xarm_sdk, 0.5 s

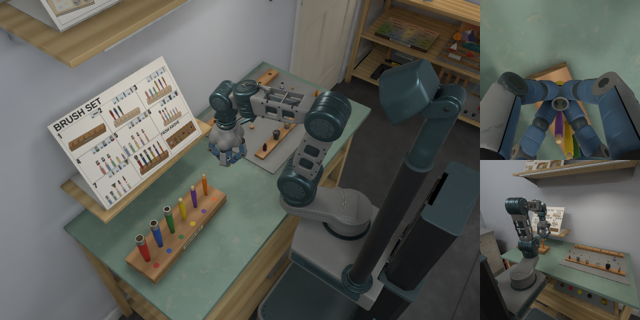R 456 109 210, 1 0 -100, -43 90 -1, 12, tips 0 -15 156, 16 0 156, 0 16 157, -15 0 156. Base. Camera -86 751 1184, 39 -52 -76, -80 -60 0
arm.set_servo_cartesian([455.7, 108.6, 210.5, -179.6, 0.2, -154.4])
arm.set_gripper_position(63)
arm.move_thumb(0.0, -15.1, 156.1)
arm.move_index(15.5, 0.0, 156.3)
arm.move_middle(0.0, 15.9, 156.9)
arm.move_ring(-15.4, 0.0, 156.4)
base.move(0.0, 0.0, 0.0)

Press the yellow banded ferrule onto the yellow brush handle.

arm.set_servo_cartesian([454.0, 211.5, 218.3, -180.1, 0.3, -141.9])
arm.set_gripper_position(1)
arm.move_thumb(0.0, 1.8, 146.4)
arm.move_index(-12.4, 0.0, 138.3)
arm.move_middle(0.0, -13.1, 137.9)
arm.move_ring(12.5, 0.0, 138.4)
